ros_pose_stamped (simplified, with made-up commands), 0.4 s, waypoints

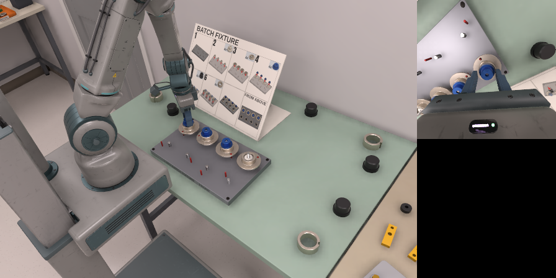R 394 40 77, -1 1 -100, 48 88 0, 41. Base. Camera -169 -729 850, 47 56 -68, 68 -72 -12
pose: {position: {x: 0.3941, y: 0.0396, z: 0.0768}, orientation: {x: -0.249, y: -0.969, z: -0.001, w: 0.006}}
gripper: {position: 0.0408}
base: {forward: 0.0000, left: 0.0000, turn_left: 0.000}

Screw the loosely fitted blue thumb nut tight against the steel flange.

pose: {position: {x: 0.3942, y: 0.0398, z: 0.0766}, orientation: {x: -0.090, y: -0.996, z: -0.002, w: 0.003}}
gripper: {position: 0.0000}
